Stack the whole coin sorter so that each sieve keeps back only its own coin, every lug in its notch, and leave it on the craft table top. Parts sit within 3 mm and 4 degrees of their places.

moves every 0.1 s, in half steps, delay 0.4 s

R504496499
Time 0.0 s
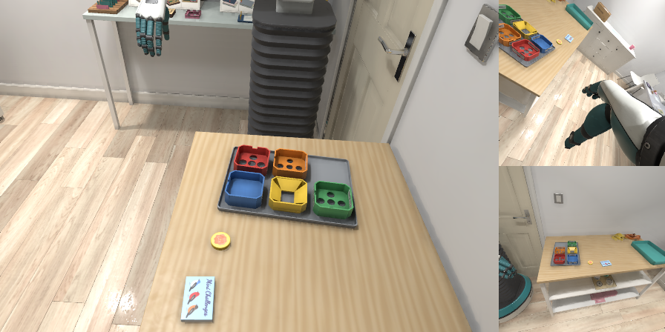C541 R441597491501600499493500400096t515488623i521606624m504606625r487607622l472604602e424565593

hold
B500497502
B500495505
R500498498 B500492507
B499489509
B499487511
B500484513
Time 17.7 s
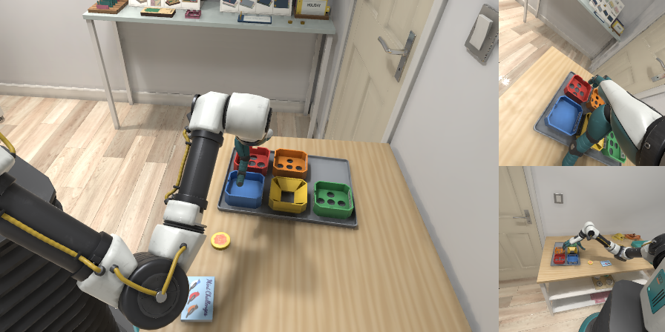C541 R504628399499600500513500599096t515464606i521629607m504630608r487631604l469625583e467617313

R496522501t500506506i500490509m500489509r500489509l502492510
R496546501t500512510i500488510m500488510r500488510l503491511
R496560499i500487510m500488510r500488509l502490510
R496552499502500501500t500508505i500487508m500488508r500488508l501489509
R496532499t500505503i500494504m500494504r500495503l500496503
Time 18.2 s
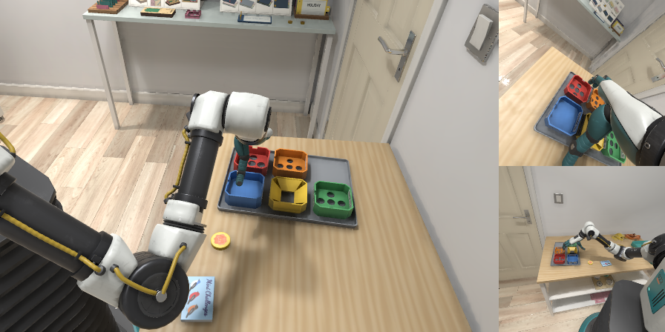C541 R503628399499600500513500599096t515464607i521629607m504630608r487630605l469625584e467617314

Rt500504502i500495503m500494503r500496503l500495504
Rt500504502r500497502
Rt500505503
Rt500504501i500494502m500497501
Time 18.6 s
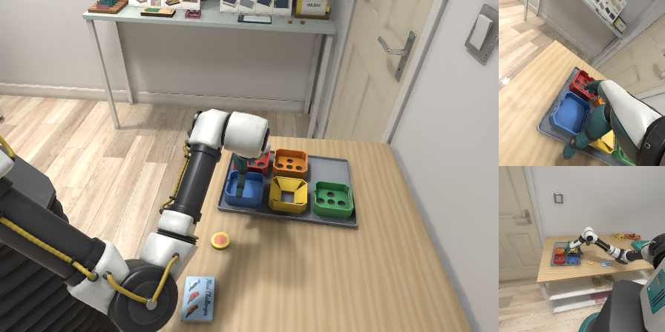C541 R503639399499600501513499599096t515477617i521612621m504613622r487614618l472611598e462621313

Rt500497498i500499500m500500501
Rt500504501i500498500m500499500
Rt500516505i500494502m500496501
Rt500502501i500501500m500499500
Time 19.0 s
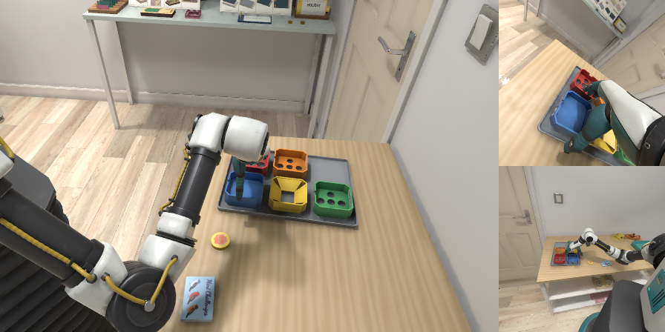C541 R503640399499600501513499599096t515484621i521608623m504609624r487610620l472608600e461622312

R498504499t500507501i500497501m500498500
R498516499t500493498i500505498m500503499
R498528499
R499534502
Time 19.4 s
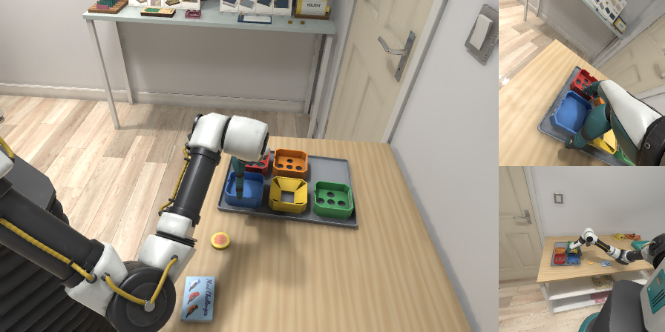C541 R503640399499600501513499599096t515492623i521604624m504606625r487610620l472607600e461622312

R500534500
R498530499501498498500
R497520497
hold
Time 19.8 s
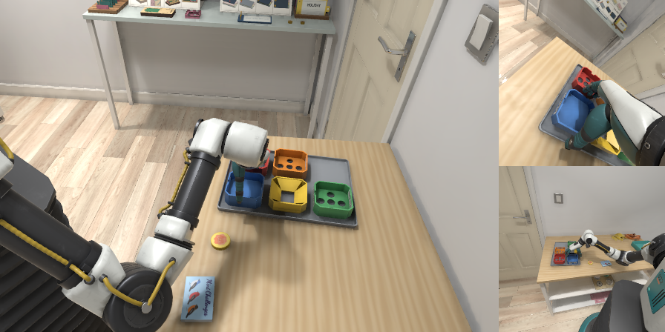C541 R503644399499600501513499599096t515486621i521608622m504609624r487610620l472607600e460623312

hold
Ri500498501
hold
Ri500497502
